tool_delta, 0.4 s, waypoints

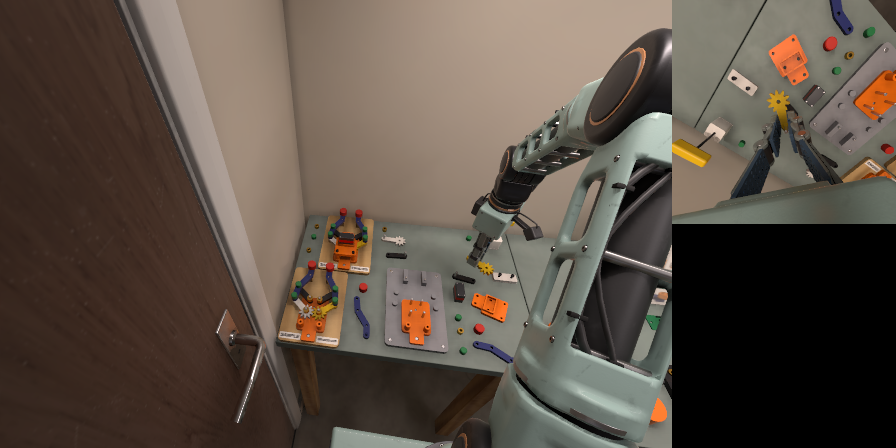R 352 644 496, 1 100 0, -71 1 -71, 13. Base. Camera 1537, 0 73 69, 100 0 0

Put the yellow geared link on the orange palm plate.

R499538499499500549495 B500500500
